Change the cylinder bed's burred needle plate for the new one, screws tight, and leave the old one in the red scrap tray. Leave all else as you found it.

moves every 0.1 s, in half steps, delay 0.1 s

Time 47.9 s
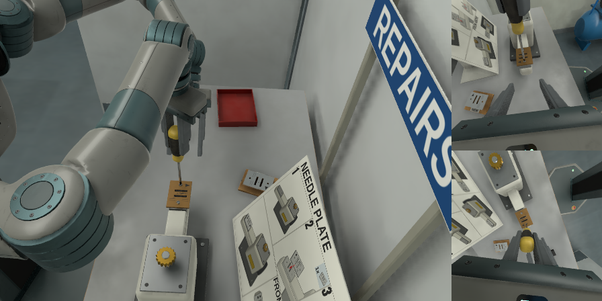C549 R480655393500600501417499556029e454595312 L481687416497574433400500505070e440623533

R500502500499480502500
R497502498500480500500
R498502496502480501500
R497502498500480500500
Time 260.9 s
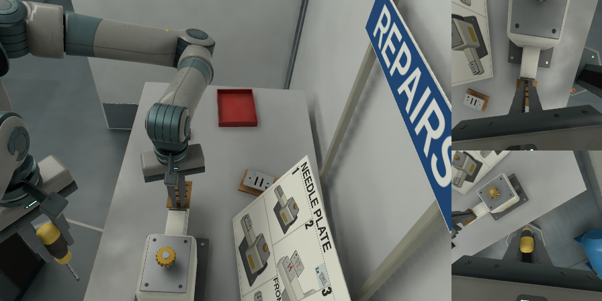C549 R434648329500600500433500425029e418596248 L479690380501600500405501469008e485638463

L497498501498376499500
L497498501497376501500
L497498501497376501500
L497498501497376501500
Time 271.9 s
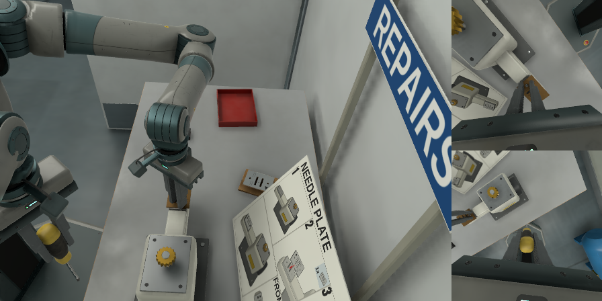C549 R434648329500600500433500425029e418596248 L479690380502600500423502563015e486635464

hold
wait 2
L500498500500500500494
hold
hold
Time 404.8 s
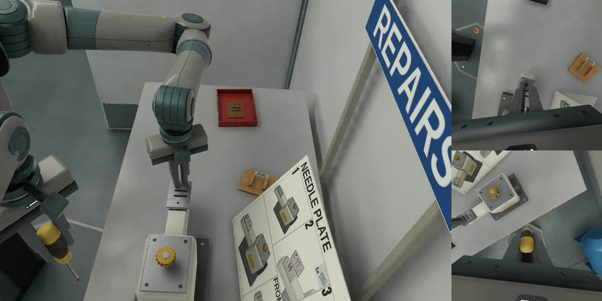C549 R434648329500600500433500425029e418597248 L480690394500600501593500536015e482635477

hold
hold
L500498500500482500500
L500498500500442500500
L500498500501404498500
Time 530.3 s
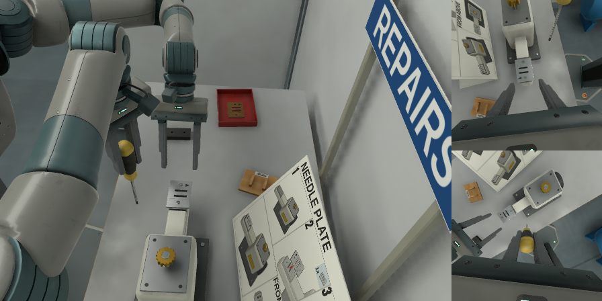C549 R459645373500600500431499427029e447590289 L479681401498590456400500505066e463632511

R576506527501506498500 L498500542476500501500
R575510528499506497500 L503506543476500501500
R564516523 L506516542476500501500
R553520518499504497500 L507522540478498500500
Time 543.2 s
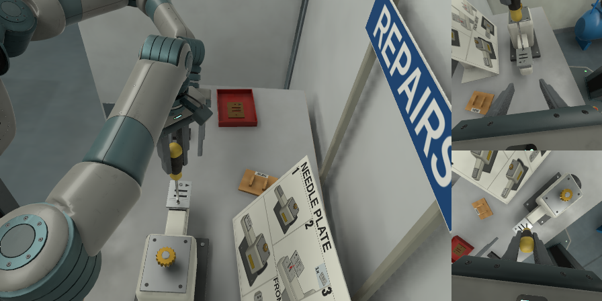C549 R480655380500600499420499440029e452597301 L481687416497574433400501505070e439628533

R495502497501522498500
R498502499500522500500
R497502498500520500500
R497502498500520500500
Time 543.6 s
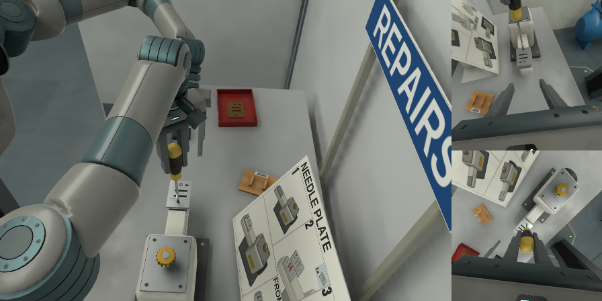C549 R480655380500600500413500451029e452597300 L481687416497574433400501505070e439628533

R498502499500520500500
R497502498500520500500
R497502498500520500500
R497502498500520500500
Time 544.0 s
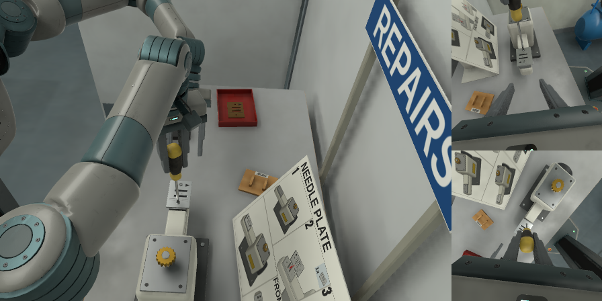C549 R480655380500600500408500461029e452597300 L481687416497574433400501505070e439628533

R497502498500522500500
R497502498500522500500
R497502498500520500500
R497502498500520500500
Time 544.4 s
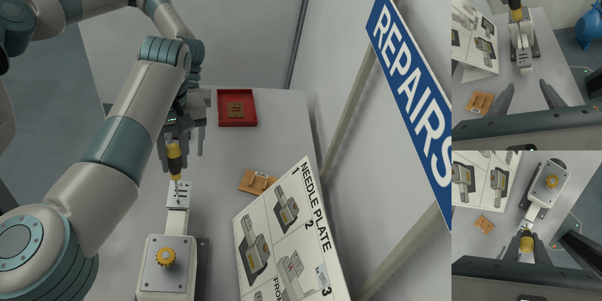C549 R480655380500600500404500473029e451596300 L481687416497574433400501505070e439628533

R500502500499520502500
R498502503497520501500
R494502501498520499500
R498502499500520500500
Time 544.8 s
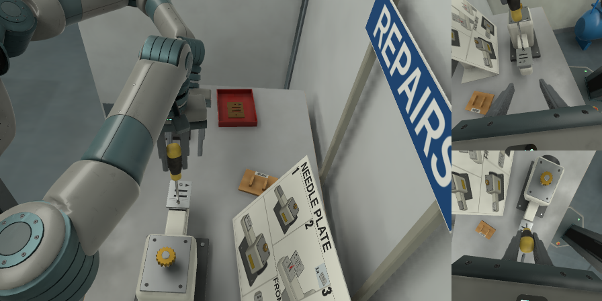C549 R480655380500600499401499485029e452596301 L481687416497574433400501505070e439628533

R497500501500522500500
R499500497502522501500
R498500499500520500500
R495502497501520498500
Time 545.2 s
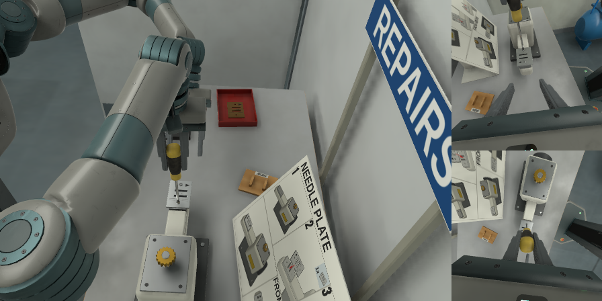C549 R480655380499600499400499498029e452595301 L481687416497574433400501505070e439628533

R495502497501520498500
R498502499500520500500
R496502499500520500500
R496502499500520500500
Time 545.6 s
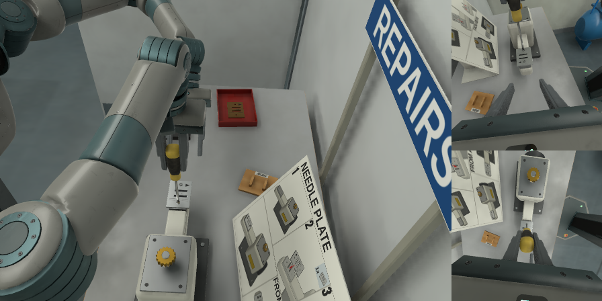C549 R480655380500600500400500509029e451595300 L481687416497574433400501505070e439628533

R498498499500494500500
hold
hold
hold
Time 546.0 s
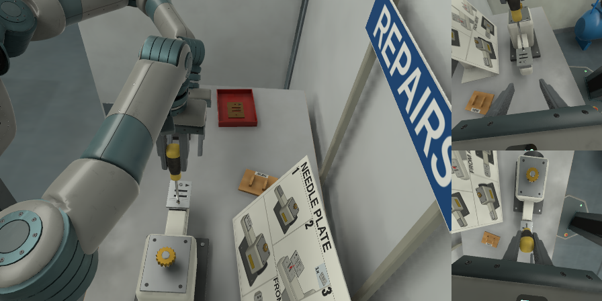C549 R480655380499600500400499509029e451595301 L481687416497574433400501505070e439628533

hold
R497498498501500498500
R497500498
R497502498
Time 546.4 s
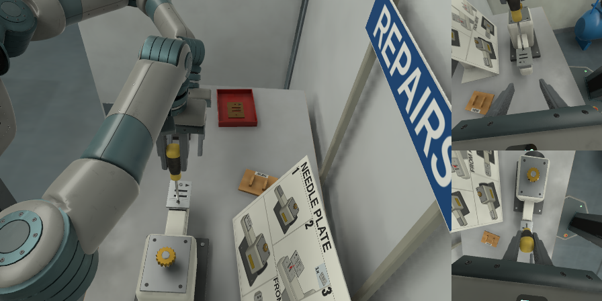C549 R480655380500600500400500508029e451595301 L481687416497574433400501505070e439628533

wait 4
R498504499
hold
R498502499
hold
hold
R497504498
R497506498
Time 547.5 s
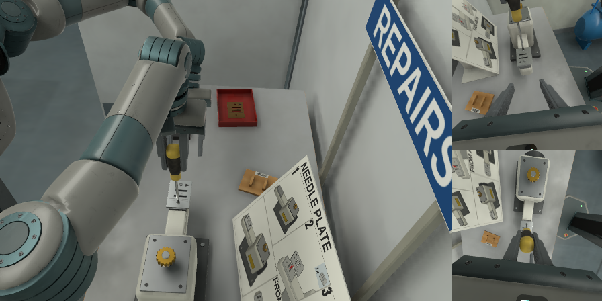C549 R480655380500600500400500508029e451595300 L481687416497574433400501505070e439628533

hold
hold
R498508499500508500500
R498508499500522500500
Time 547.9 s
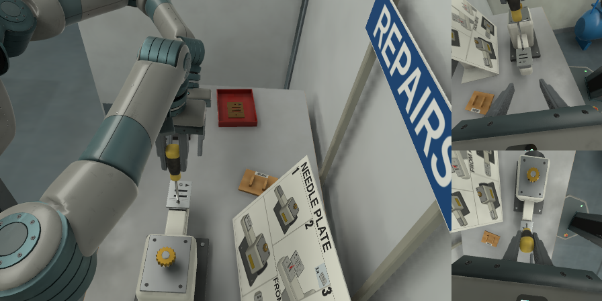C549 R479655380500600500400500508029e451595300 L481687416497574433400501505070e439628533

R498508499500534500500
R498508499500542500500
R498508499500544500500
R498508499500546500500
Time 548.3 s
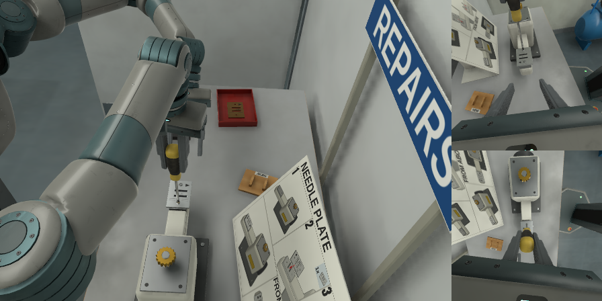C549 R480655380500600500404500527029e451595300 L481687416497574433400501505070e439628533

R498508499500546500500
R498508499500548500500
R498508499500542500500
R498508499500532500500
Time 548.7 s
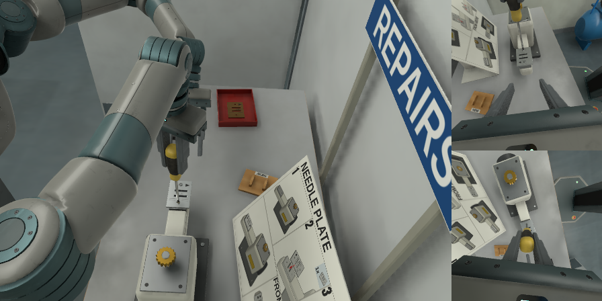C549 R480655380499600500414499551029e451594300 L481687416497574433400501505070e439629533

R498508499500524500500
R498508499500520500500
R495508497501518498500
R495508497501518498500
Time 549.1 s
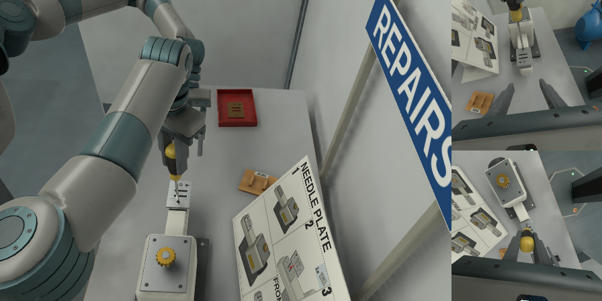C549 R480655380499600500421499562029e451593300 L481687416497574433400501505070e439629533

R498508499500518500500
R497508498500518500500
R497508498500518500500
R498508499500518500500
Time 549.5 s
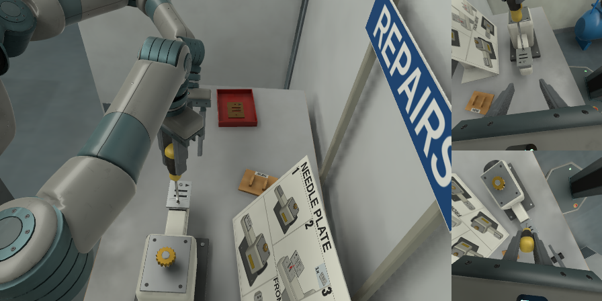C549 R479655380500600500427500568029e451593300 L481687416497574433400501505070e439629533

R497508498500518500500
R497508498500518500500
R497508498500518500500
R500508500499518502500
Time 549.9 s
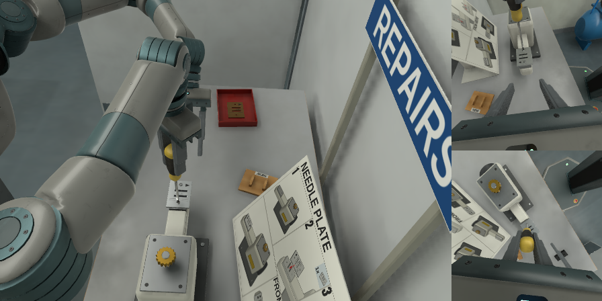C549 R479655380500600501433500574029e451593300 L481687416497574433400501505070e439628533

R500508500499518502500
R498508499500520500500
R498508499500520500500
R498498499500500500500
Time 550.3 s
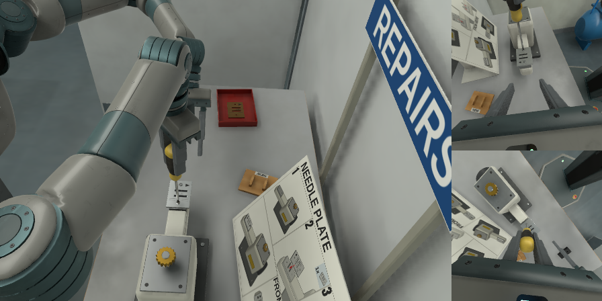C549 R479655380500600500439500579029e451592300 L481687416497574433400501505070e439628533

hold
hold
hold
hold
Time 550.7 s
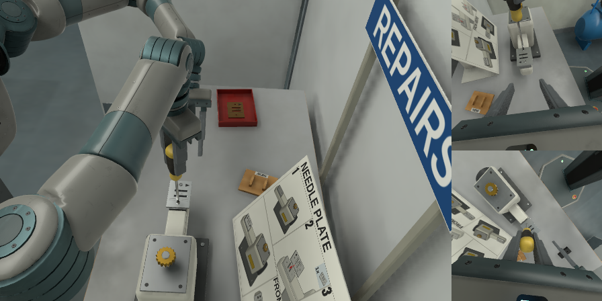C549 R480655380499600500439499579029e451592300 L482687416497574433400501505070e439629533

hold
R497500498
R497506498
R497510498
R498512499
R498512499500502500500
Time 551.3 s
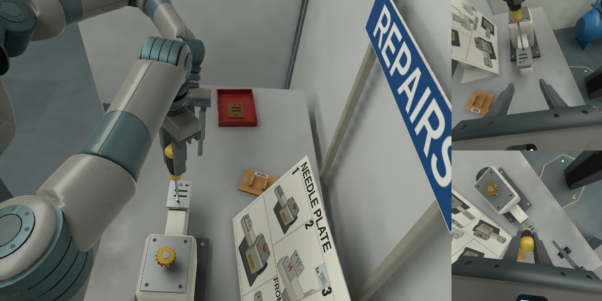C549 R479655380500600500439500579029e451592300 L481687416497574433400501505070e439628533

R498512499500504500500
R498512499500508500500 L499498497
R498510499500508500500
R498510499500510500500
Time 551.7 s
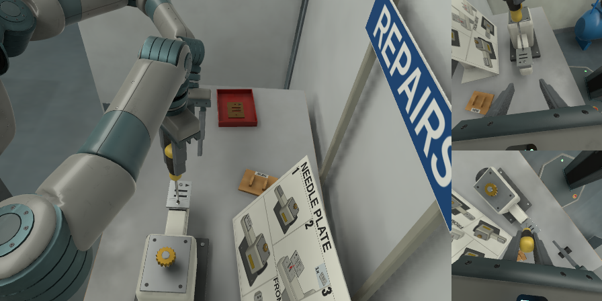C549 R479655380500600500440500580029e451592300 L481687416497574433400501505070e439629533

R498510499500510500500
R498510499500512500500
R497510498500512500500
R498498499500498500500
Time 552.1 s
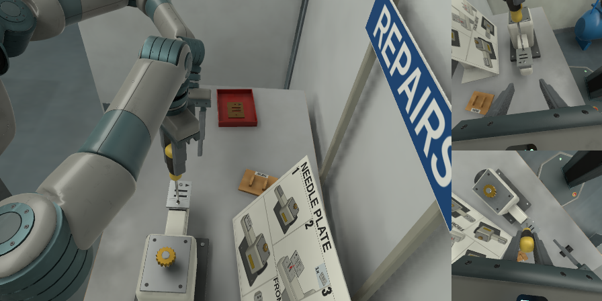C549 R480655380500600500443500582029e451592300 L481687416497574433400501505070e439629533

hold
hold
hold
hold
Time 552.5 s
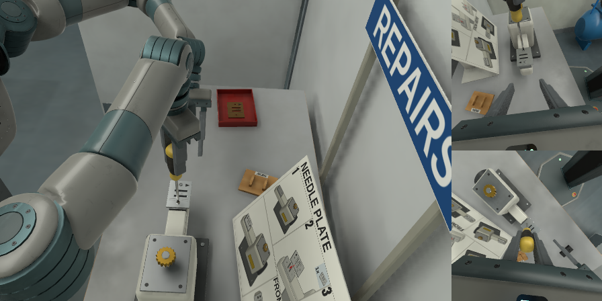C549 R480655380499600500443500582029e451592301 L482687416497574433400501505070e439629533

R498496499
R498494499
R497486501
R496480502
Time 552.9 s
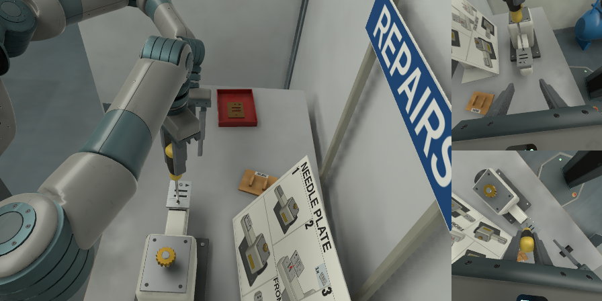C549 R480655380499600500443500582029e451592301 L481687416497574433400501505070e439629533

R497476508
R497484515
R499490523
R500494529
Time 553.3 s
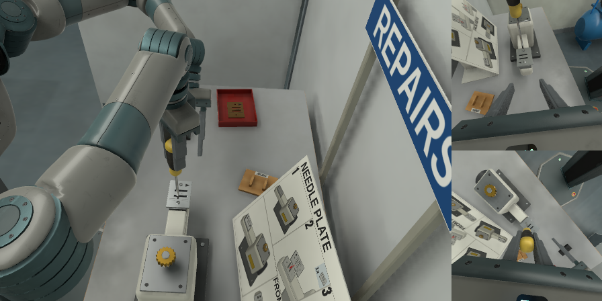C549 R480652382499600500443500582029e451590302 L481687416497574433400501505070e439628533

R498496532501500498500
R499498533
R498500535
R499500533
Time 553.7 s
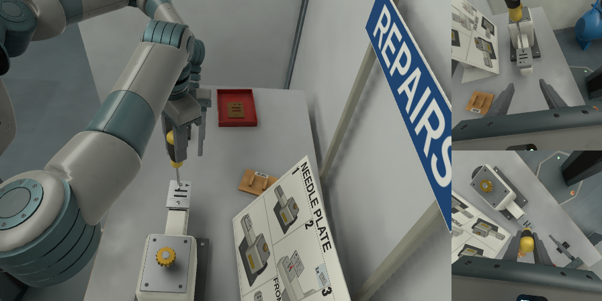C549 R480651387500600500443500582029e452590307 L482687416497574433400501505070e439628533

R498502528
R498504521
R498504511
R497502505
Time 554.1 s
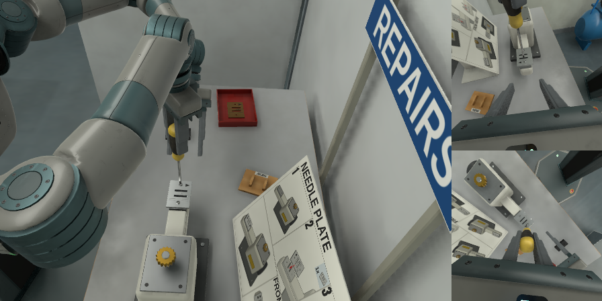C549 R480652392500600500443500582029e453590312 L482687416497574433400501505070e439629533

hold
R496500499
hold
hold
hold
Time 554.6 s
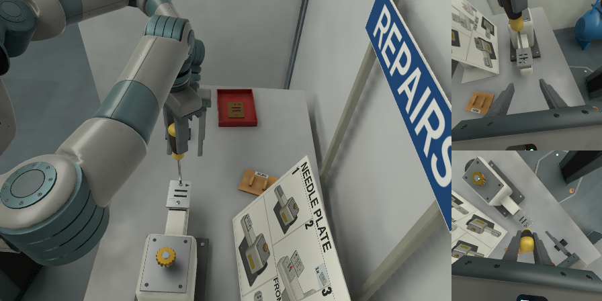C549 R480653393500600500443500582029e453590312 L481687416497574433400501505070e439629533

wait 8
R496496499
R496496502
hold
hold
R496498499
hold
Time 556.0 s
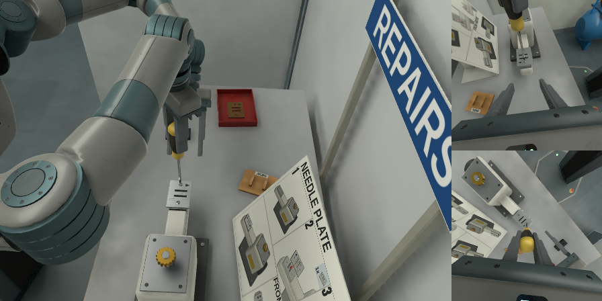C549 R480653394500600500443500582029e453590313 L481687416497574433400501505070e439629533

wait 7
R498496499
hold
hold
hold
R497496498
hold
hold
hold
hold
hold
